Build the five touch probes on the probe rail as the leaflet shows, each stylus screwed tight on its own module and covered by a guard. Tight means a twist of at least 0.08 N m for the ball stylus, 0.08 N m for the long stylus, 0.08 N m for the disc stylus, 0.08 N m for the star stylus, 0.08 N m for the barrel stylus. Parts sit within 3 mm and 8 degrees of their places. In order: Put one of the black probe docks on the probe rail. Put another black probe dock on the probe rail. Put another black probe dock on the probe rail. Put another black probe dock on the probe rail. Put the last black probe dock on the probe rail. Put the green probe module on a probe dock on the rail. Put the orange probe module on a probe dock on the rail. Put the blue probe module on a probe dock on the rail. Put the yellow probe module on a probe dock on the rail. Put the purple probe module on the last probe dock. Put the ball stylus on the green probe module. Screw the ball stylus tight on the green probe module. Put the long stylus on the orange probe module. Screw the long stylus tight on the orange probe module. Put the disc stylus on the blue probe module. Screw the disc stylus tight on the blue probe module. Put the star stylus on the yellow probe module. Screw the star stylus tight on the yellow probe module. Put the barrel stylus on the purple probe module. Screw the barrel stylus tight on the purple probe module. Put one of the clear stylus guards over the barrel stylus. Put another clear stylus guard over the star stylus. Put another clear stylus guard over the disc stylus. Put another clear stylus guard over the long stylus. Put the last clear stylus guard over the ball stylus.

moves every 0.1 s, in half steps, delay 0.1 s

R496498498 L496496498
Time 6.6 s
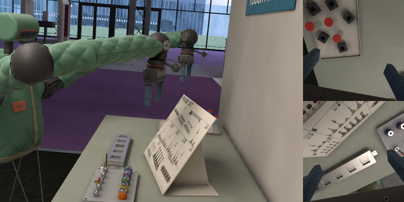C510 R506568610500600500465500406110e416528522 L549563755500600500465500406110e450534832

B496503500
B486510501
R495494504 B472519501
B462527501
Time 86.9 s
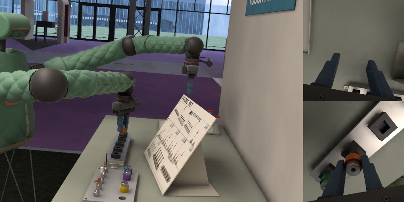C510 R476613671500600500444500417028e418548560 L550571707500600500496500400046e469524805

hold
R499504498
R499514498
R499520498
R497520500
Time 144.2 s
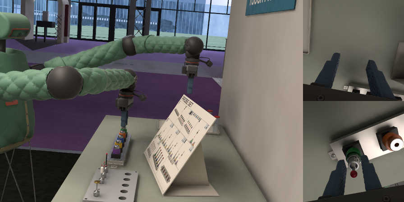C510 R477612690500600500481500402026e428548574 L550571706500600500496500400046e470524805

hold
hold
R499496498500508500500
R499496498500546500500
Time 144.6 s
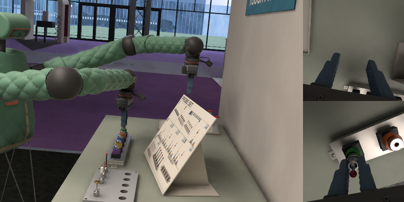C510 R477612690500600501481501402016e427548574 L550571706500600500496500400046e470524805

R497498500500590500500
R497498500498612501500e502480512
R497496500498616501500
R497498500500614500500
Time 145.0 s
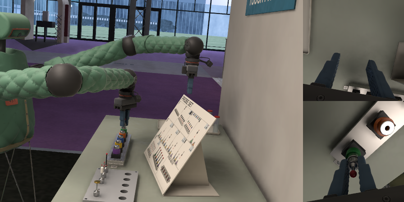C510 R477612690500600501434500425016e427544574 L550571706500600500496500400046e470524805

R496498498500616500500
R496498498500616500500e499476511
R496498498500616500500
R496498498500616500500
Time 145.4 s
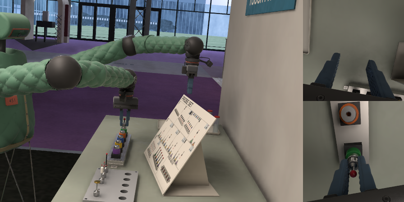C510 R477612690500600500400500498016e426538576 L550571706500600500496500400046e470524805

R496498498501618502500e498474514
R496498498501616502500
R496498498500616503500
R497498500500618503500
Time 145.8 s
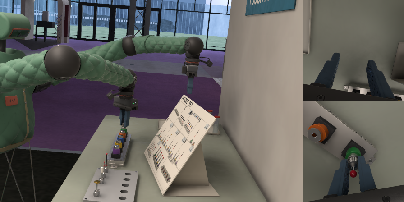C510 R477612690501600501431500573016e424530578 L550571706500600500496500400046e470524805

R497498500498616501500e499470521
R497498500500616500500
R496498498500616500500
R496498498500618500500e496464527
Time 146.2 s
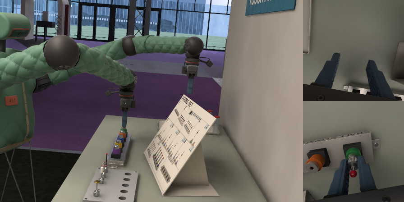C510 R477612690500600500508500600016e422522581 L550571706500600500496500400046e470524805

R497498500500616500500
R497498500500618500500
R497498500500618500500e495460535
R497498500501616502500
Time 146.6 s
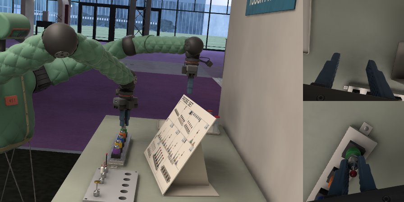C510 R477612690500600500580500560016e420512586 L550571706500600500496500400046e470524805

R497498500501612502500
R497498500500570500500
R496496498500528500500
R496496498500506500500
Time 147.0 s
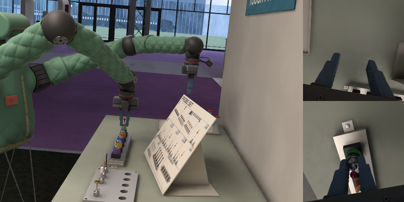C510 R477612690500600500600500494016e417503592 L550571707500600500496500400046e470524805

hold
R496496498500500500518
hold
hold
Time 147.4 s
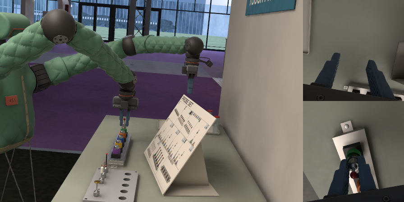C510 R477612690500600501600500492020e417503592 L550571706500600500496500400046e470524804

hold
R499496498
R499486498500494500500
R499470498500486500500
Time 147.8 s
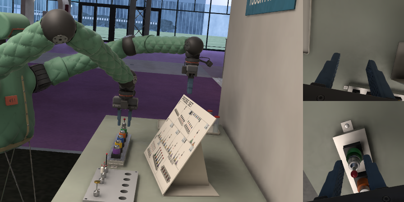C510 R477612690500600500600500492034e417502592 L550571706500600500496500400046e470524804

R497446492500476500500
R496428482500464500500
R494428457500448500500
R492436429500438500500
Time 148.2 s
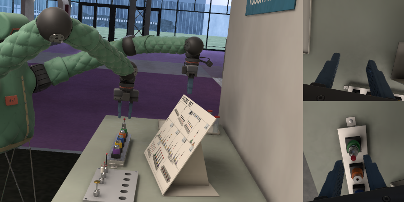C510 R477601687500600500599500513034e414501588 L550571706500600500496500400046e470524804

R491454405500432500500
R491466395500428500500
R490480391500428500500e465544411
R491486392500428500500
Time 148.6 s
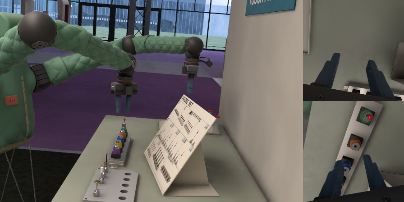C510 R475592668500600501581500559034e405506569 L550571706500600500496500400046e470524804

R490492391498428501500
R490498388498426501500
R489502386500426500500
R490506388500428500500e454552429
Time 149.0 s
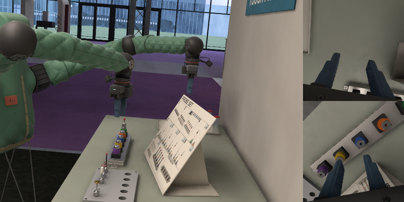C510 R474592645499600500541500591034e395515551 L550571707500600500496500400046e470524805

R490508388499428498500
R491510389499426498500
R490514391500426500500
R490518388500426500500e452554446
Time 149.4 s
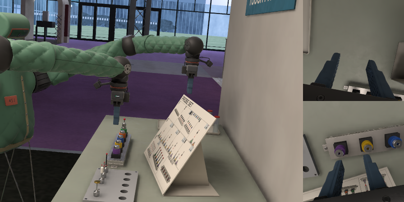C510 R472594623500600500490500600034e383525536 L550571706500600500496500400046e469525805

R490520388500426500500e451550452
R490520391500428500500e452548456
R491528395500428500500e455550459
R492532397499428498500
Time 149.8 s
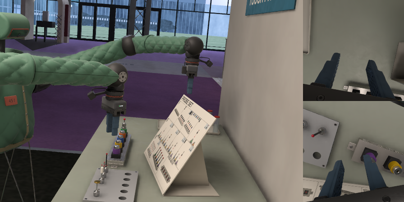C510 R470599600500600500442499581034e370535525 L550571706500600500496500400046e470525805

R492538407499430498500
R492542422500434500500
R495548453498444501500
R497550480497456500500
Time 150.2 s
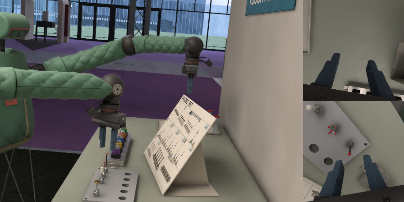C510 R469607582500600501411499545034e360544517 L550570706500600500496500400046e470524805

R498542494499470498500e510520500
R497524500500482500500
R498510501
R498502501500498500500
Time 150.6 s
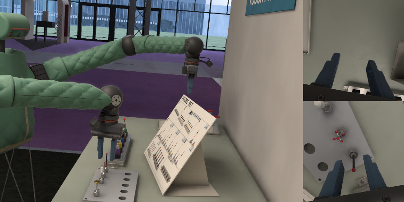C510 R469615580500600500403500526034e359548516 L550571706500600500496500400046e470525805

R498498501
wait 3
R500498503
hold
R498496504
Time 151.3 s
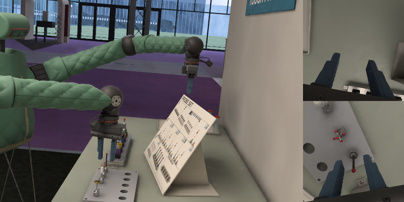C510 R469616580500600500403500526034e360549516 L550571706500600500496500400046e470525805

hold
hold
hold
R499516498
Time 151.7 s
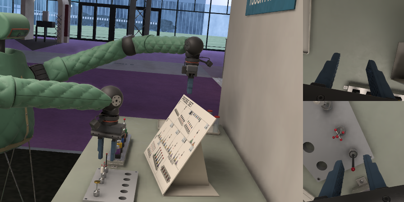C510 R469615581500600500403500526034e360549516 L550571706500600500496500400046e470525805

R499532498
R497546500
R497544500
R497532500
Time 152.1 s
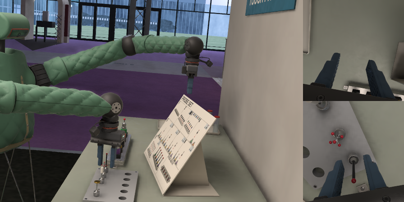C510 R469623580500600500403500526034e361551516 L550571706500600500496500400046e470525805

R498514501499500498466
hold
R497498502
hold
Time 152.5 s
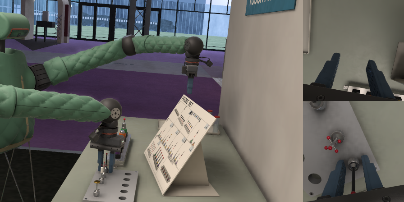C510 R469626580500600499403500526018e361553516 L550570706500600500496500400046e470525805

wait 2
R500496500
R500486500
R498472504500498500500e509488505
R498452514500490500500
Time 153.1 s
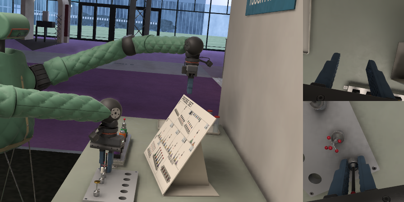C510 R469626580500600500403500526016e361553516 L550571706500600500496500400046e470525805

R500436528500478500500
R504430553500462500500
R505438573500446500500
R505448590500434500500e563478534
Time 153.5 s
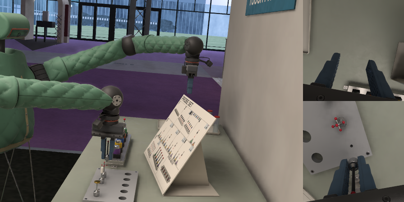C510 R469614586501600500401501511016e363548518 L550570706500600500496500400046e469525805

R506458595501430502500e564478536
R506464597501428502500
R506470600500428500500
R506476600500428500500
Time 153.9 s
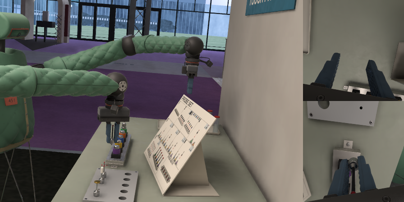C510 R471606605500600500407500462016e374543524 L550571706500600500496500400046e470524805

R504480602500428500500e574496548
R506484600500430500500e573496550
R505486603500428500500e576502554
R507490602500428500500e575506555
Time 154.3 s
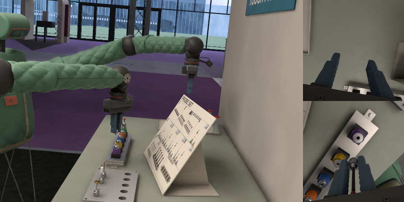C510 R473602626500600499438500421016e388541533 L550571706500600500496500400046e470525805

R506494600502428499500e572508558
R506498600502428499500
R504500602500428500500
R505506596500428500500
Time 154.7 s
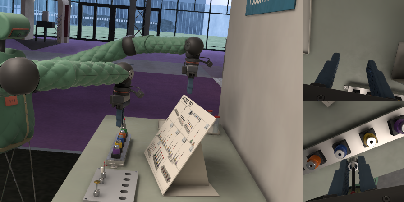C510 R475601648500600500486500401016e402541544 L550571707500600500496500400046e470525805

R504510592500430500500e564524561
R504516576500434500500e555522556
R502520560500440500500e545524546
R499520534502456499500
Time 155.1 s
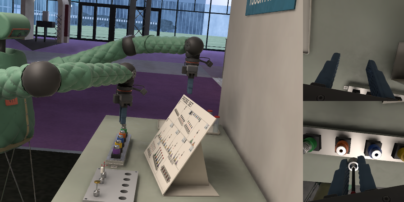C510 R476603667500600499536499407016e415543557 L550571706500600500496500400046e470524805

R497516515502472499500
R497506502
R497500500500496500500
hold
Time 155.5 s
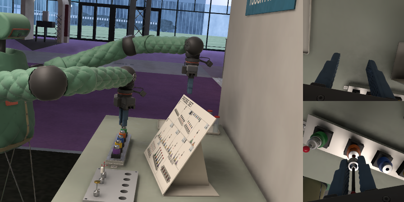C510 R477607671500600500556500417016e418547560 L550571706500600500496500400046e469524805

hold
hold
hold
hold
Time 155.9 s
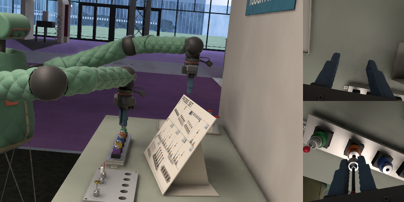C510 R477607671500600500556499417016e418547560 L550571707500600500496500400046e469524805

R496496495
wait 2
R497498500
hold
R497498500500494500500
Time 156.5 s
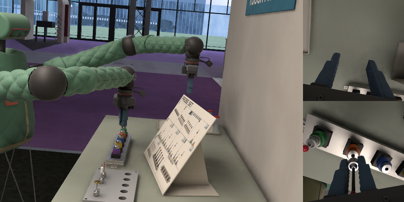C510 R477607671500600500556499417016e418547560 L550571706500600500496500400046e469524805

R498496501501484502500
R498496501501476502500
R500498500500474500500
R499502498502478499500
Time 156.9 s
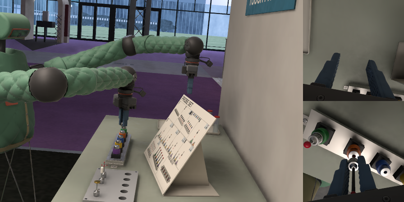C510 R477607671499600500566500425016e418548560 L550571706500600500496500400046e469524805

R497512500
R497516500
R497516500
R497512500
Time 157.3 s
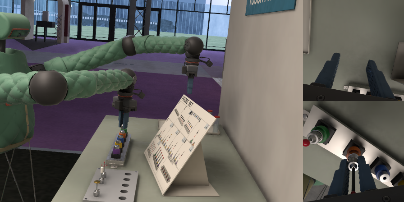C510 R477610671500600501571501430016e418550559 L550571706500600500496500400046e469524805

R497508500
R497504500500524500500e505502506
R499500498500566500500
R499500498500598500500
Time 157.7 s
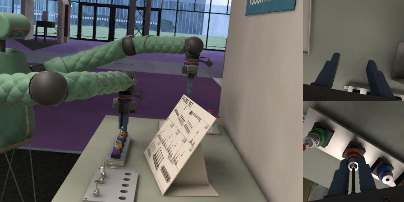C510 R477612671500600501563500422016e418551559 L550571706500600500496500400046e469524805

R498500497500610500500e502490506
R496500498500610500500
R497502500500612500500e502482509
R497500500500610500500
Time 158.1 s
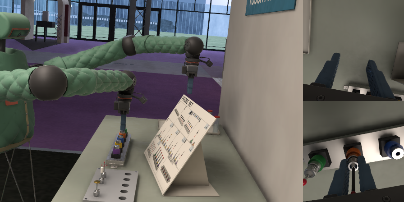C510 R477612671500600500490500400016e418547560 L550571706500600500496500400046e470524805

R497500500500610500500
R497502500501612502500e502486509
R497502500501612502500
R497500500500612500500
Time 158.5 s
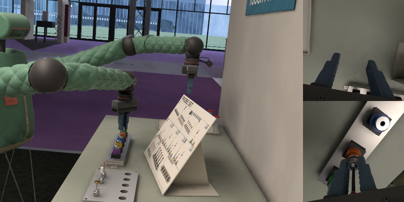C510 R477612671500600500423500437016e417541561 L550571706500600500496500400046e470524805

R497500500500612500500e502484509
R497502500502610499500
R497502500502608499500e500480510
R497500500502612499500
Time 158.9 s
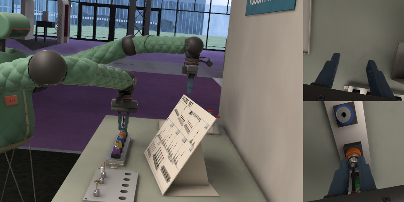C510 R477612671500600500400500510016e416535563 L550571706500600500496500400046e470524805

R497500500500612500500
R499500498500610500500e501478514
R499500498500610500500
R499502498500612500500e499472518
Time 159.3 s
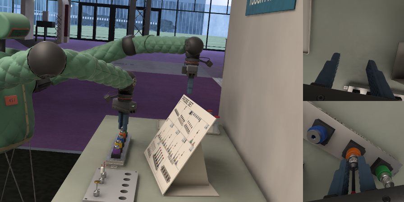C510 R477612671500600500437500578016e415529565 L550571707500600500496500400046e470524805

R499500498500612500500
R499500498500610500500
R499502498500612500500e500468523
R499502498499612498500
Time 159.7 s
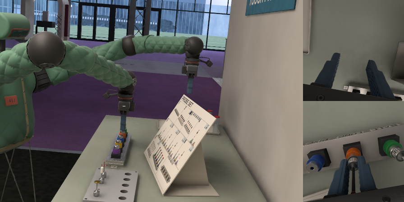C510 R477612671499600500512500599016e413521568 L550571707500600500496500400046e470525805

R499500498499610498500
R499500498499610498500
R499502498500610500500e499464534
R499500498500610500500
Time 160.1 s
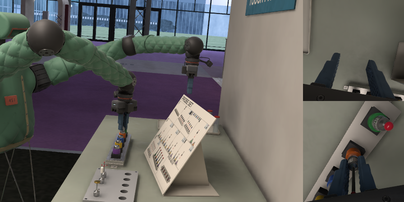C510 R477612671500600500579500562016e412512572 L550571707500600500496500400046e470524805

R499500498500610500500
R499500498499588498500
R499500498499546498500
hold
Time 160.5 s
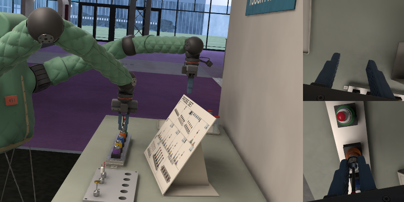C510 R477612671500600500600500499016e409502579 L550571707500600500496500400046e470524805

hold
R498500497502500499510
hold
hold
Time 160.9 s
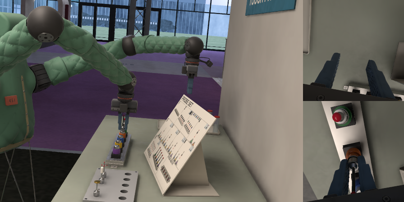C510 R477612671500600501600500497018e409501579 L550571706500600500496500400046e470524804

hold
R497496500500492500500
R497496500500454500500
R497498500500412500500
